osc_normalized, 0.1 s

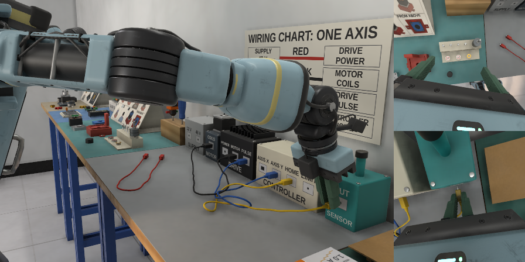R 622 -526 63, 33 0 -94, 0 -100 0, 11. L 403 384 213, 40 -13 -91, -31 -95 0, 110. Base. Camera 79 -989 350, 46 86 -22, 88 -47 0

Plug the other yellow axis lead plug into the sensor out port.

[0.000, 0.000, 0.000, 0.000, 0.000, 0.000, 1.00, 0.000, 0.000, 0.000, 0.000, 0.000, 0.000, -1.00, 0.000, 0.000, 0.000]
